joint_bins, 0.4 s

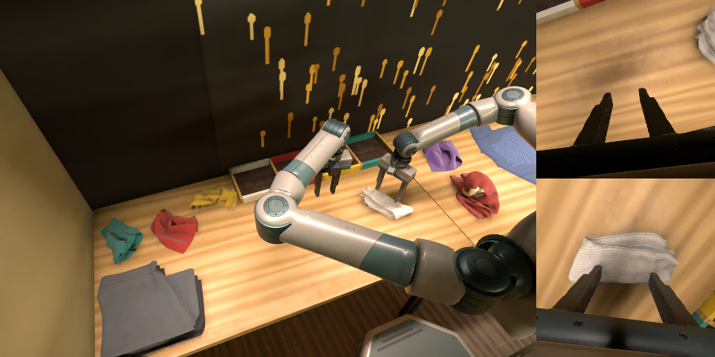R joints 93 15 -114 97 90 -67 -30, 579 -26 65, 0 -1 -100, 93 36 0, 80. L joints 89 51 -85 109 91 -94 49, 576 281 212, 0 0 -100, -17 -99 0, 45. Torso joints 736. Base. Camera -63 739 1097, 64 -24 -73, -37 -93 -1

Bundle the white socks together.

125 124 124 125 126 132 120 164 128 128 128 128 128 128 128 90 128 128 128 128
